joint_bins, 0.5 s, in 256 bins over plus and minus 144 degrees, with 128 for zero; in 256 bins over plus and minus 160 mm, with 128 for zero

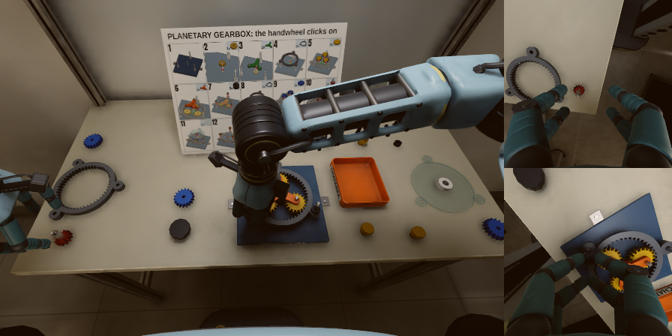R joints 98 23 -102 119 -88 79 -55, 335 -14 90, 0 0 -100, 87 -49 0, 12, tips 18 -12 131, 19 17 131, -19 7 128, -19 -6 128. L joints 106 107 -100 139 -89 97 -137, 291 367 134, 0 0 -100, -99 -17 0, 57, tips 18 36 131, 19 -37 131, -19 -36 131, -19 36 131. Torso joints 700. Base. Head -1 56. Camera 124 0 539, 56 -1 -83, -2 -100 0

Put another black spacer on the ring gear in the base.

127 128 127 128 126 127 128 1 128 128 128 128 128 128 128 128 128 128 128 128 128 128 128 128 128 128 128 129 128 128 128 128 128 128 128 128 128 128 128 128 128 128 128 128 128 128
